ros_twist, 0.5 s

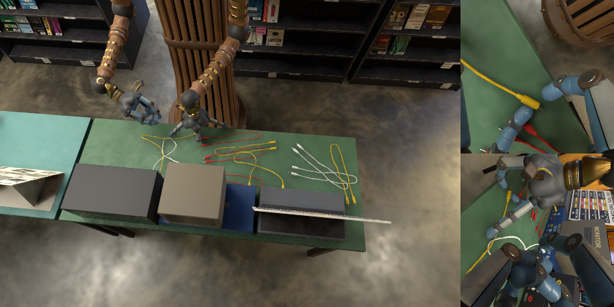R 462 -108 953, 31 86 -40, 87 -8 49, 0, tips 0 17 154, 17 0 179, 0 -25 111, -17 0 179. L 428 72 800, 0 0 -100, -97 -25 0, 25, tips 0 22 162, 144 0 160, 0 -23 162, -146 0 157. Base. Camera 1104 346 2061, -41 -7 -91, -11 99 -3

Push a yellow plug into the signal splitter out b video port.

right_twist: {linear: {x: 0.000, y: 0.000, z: 0.000}, angular: {x: 0.00, y: 0.00, z: 0.00}}
right_gripper: {position: 0.000}
right_thumb: {thumb_x: 0.000, thumb_y: 0.001, thumb_z: -0.001}
right_index: {index_x: 0.000, index_y: 0.000, index_z: 0.000}
right_middle: {middle_x: 0.000, middle_y: 0.000, middle_z: 0.000}
right_ring: {ring_x: 0.000, ring_y: 0.000, ring_z: 0.000}
left_twist: {linear: {x: 0.000, y: 0.000, z: 0.000}, angular: {x: 0.00, y: 0.00, z: 0.00}}
left_gripper: {position: 0.003}
left_thumb: {thumb_x: 0.000, thumb_y: -0.022, thumb_z: -0.009}
left_index: {index_x: -0.015, index_y: 0.000, index_z: 0.013}
left_middle: {middle_x: 0.001, middle_y: 0.030, middle_z: -0.013}
left_ring: {ring_x: 0.014, ring_y: 0.000, ring_z: 0.012}
cmd_vel: {linear: {x: 0.000, y: 0.000}, angular: {z: 0.000}}
